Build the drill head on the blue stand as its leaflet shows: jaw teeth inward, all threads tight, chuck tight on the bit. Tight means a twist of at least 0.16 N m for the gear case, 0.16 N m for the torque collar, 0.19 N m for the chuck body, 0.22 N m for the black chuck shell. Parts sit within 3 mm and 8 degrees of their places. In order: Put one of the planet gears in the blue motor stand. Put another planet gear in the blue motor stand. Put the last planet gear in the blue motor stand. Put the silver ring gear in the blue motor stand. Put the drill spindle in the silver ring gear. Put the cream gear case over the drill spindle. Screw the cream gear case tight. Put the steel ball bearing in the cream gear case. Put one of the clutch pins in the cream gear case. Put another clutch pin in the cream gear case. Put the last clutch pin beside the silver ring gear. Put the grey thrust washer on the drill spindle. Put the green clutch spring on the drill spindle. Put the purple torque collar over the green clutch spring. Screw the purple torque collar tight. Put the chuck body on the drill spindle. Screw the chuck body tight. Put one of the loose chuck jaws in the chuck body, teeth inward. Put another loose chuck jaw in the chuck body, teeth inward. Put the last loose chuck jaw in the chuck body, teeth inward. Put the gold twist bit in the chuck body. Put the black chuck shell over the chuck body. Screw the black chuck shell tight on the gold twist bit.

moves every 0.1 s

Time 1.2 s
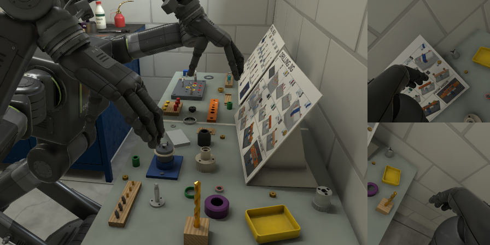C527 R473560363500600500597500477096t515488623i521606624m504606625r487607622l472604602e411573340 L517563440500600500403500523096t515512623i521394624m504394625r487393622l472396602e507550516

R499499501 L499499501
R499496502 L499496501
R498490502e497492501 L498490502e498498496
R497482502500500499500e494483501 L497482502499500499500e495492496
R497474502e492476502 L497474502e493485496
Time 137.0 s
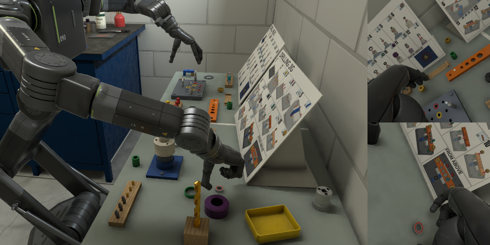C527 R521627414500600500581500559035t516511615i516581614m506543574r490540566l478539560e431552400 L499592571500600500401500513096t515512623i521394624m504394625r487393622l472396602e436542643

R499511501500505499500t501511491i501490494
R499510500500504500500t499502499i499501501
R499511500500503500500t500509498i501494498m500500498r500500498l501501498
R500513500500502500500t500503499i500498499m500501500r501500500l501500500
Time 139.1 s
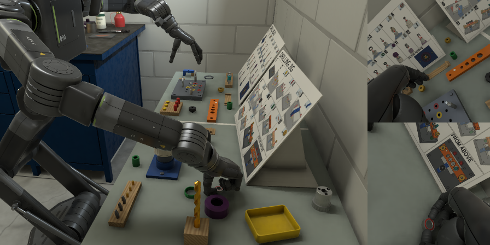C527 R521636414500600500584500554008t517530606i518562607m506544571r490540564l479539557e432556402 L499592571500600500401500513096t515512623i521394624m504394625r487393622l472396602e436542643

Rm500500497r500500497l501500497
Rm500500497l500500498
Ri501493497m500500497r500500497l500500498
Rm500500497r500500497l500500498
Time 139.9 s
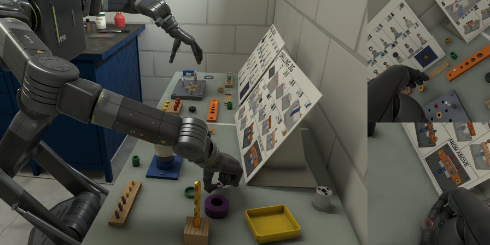C527 R521631414500600500583500556007t517531606i518562608m506544564r490541558l479540552e431553400 L500592571500600500401500513096t515512623i521394624m504394625r487393622l472396602e436542643

R479443515500475499500m500501498r499501499l500501499
R467445524500467499500e482475482
R459452530500463499500e484480485
R453460534501461500500t501505498r500501499e485483488
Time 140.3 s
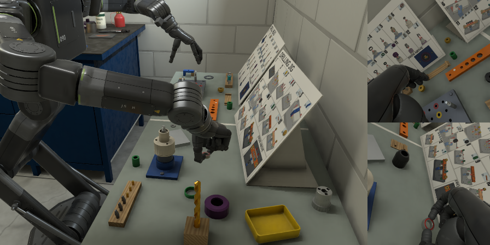C527 R510611422502600500556499583008t517531606i518562608m506545563r490541557l478541551e424544393 L499592571500600500401500513096t515512623i521394624m504394625r487393622l472396602e435542643

R450463536501461500500
R449467537501463500500
R450472535501467500500
R460486529502475500500
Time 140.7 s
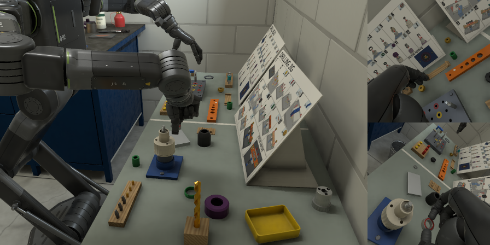C527 R492598436503600502511498599008t518530607i518562608m506545562r490542556l478541551e418540389 L499592571500600500401500513096t515512623i521394624m504394625r487393622l472396602e436542643

R472501520501484501500
R485507511501492501500
hold
hold
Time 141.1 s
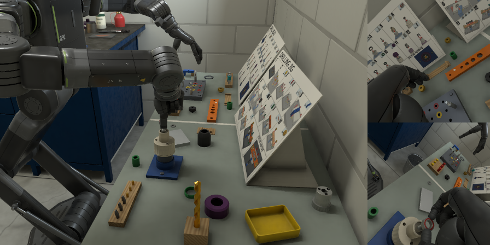C527 R485599441502600503496497600008t518530607i518562608m506545562r490542556l478541551e417541389 L499592571500600500401500513096t515512623i521394624m504394625r487393622l472396602e436542643

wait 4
R499499501
hold
hold
hold
R500501500
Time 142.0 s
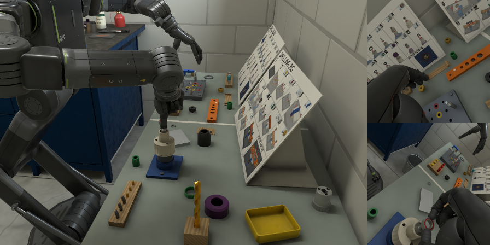C527 R485599441502600503497497600008t518530607i518562608m506545562r490542556l478541551e417541389 L499592571500600500401500513096t515512623i521394624m504394625r487393622l472396602e436542643

R500503500499499501500
R500504500
R500504500499499502500
R500503500
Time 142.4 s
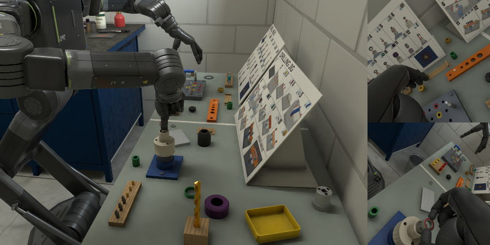C527 R485601441500600502496498600008t518530607i518562608m506545562r490542556l478541551e418542389 L499592571500600500401500513096t515512623i521394624m504394625r487393622l472396602e436542643

R500502500e503497501
R499501500
R499501500
R499501500
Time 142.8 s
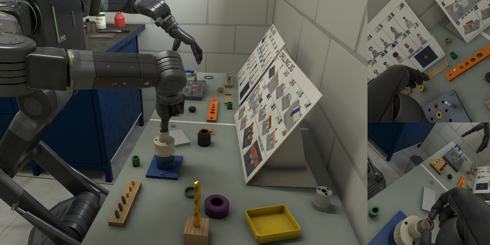C527 R485602441500600502495498600008t518530607i518562608m506545562r490542556l478541551e419541390 L499592571500600500401500513096t515512623i521394624m504394625r487393622l472396602e436542643

R499502500
R500502500
R500503500
R500503500t499505497r500501499l500501500
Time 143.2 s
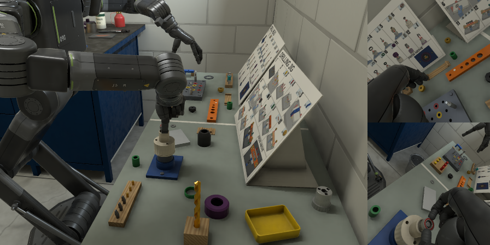C527 R485603441500600502495498600008t518530607i518562608m506545562r490542556l478541551e419541390 L499592571500600500401500513096t515512623i521394624m504394625r487393622l472396602e436542643

R499502500
R499502500
R499502500
R499502500
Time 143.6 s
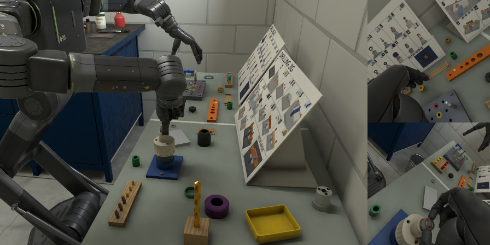C527 R485604441500600502495498600008t518531606i518562608m506545562r490543556l478542551e419542390 L499592571500600500401500513096t515512623i521394624m504394625r487393622l472396602e436542643

R499501500
R499501500
R499501500
R499501500
